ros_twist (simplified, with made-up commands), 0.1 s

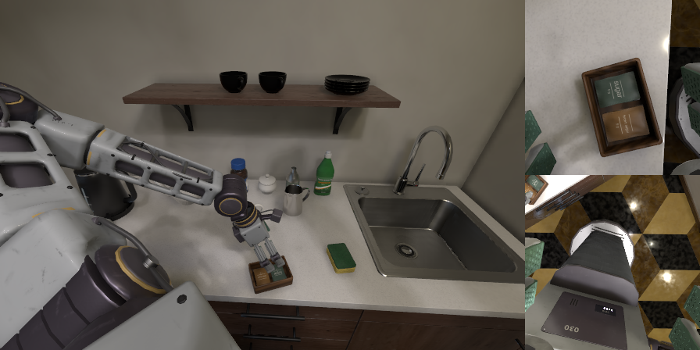R 353 8 676, 0 0 -100, 0 -100 0, 112. L 388 384 133, 36 -18 -92, -43 -90 1, 112. Camera 84 70 659, 56 63 -54, 75 -67 0

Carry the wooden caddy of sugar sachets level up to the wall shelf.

right_twist: {linear: {x: 0.000, y: 0.000, z: 0.000}, angular: {x: 0.00, y: 0.00, z: 0.00}}
right_gripper: {position: 0.112}
left_twist: {linear: {x: -0.010, y: -0.015, z: -0.051}, angular: {x: -0.01, y: -0.04, z: -0.04}}
left_gripper: {position: 0.112}
